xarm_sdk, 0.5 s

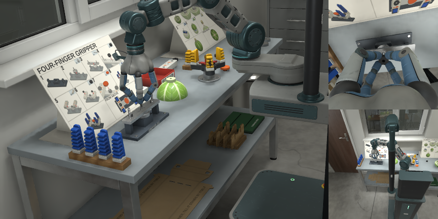R 459 431 110, 1 3 -100, -81 -58 -2, 20, tips 0 -18 156, 19 0 156, 0 21 157, -19 0 157. Base. Camera -386 1677 706, 47 -79 -40, -87 -48 -9
arm.set_servo_cartesian([459.3, 430.5, 110.5, -178.7, 1.1, -54.4])
arm.set_gripper_position(107)
arm.move_thumb(0.0, -18.4, 156.3)
arm.move_index(19.4, 0.0, 156.3)
arm.move_middle(0.0, 20.8, 156.5)
arm.move_ring(-19.5, 0.0, 156.6)
base.move(0.0, 0.0, 0.0)

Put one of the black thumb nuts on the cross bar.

arm.set_servo_cartesian([459.2, 430.8, 89.0, -178.6, 1.2, -54.5])
arm.set_gripper_position(30)
arm.move_thumb(0.0, 7.7, 140.3)
arm.move_index(-19.6, 2.0, 126.3)
arm.move_middle(0.0, -20.0, 126.4)
arm.move_ring(20.5, 2.0, 125.6)
base.move(0.2, 0.0, 0.0)
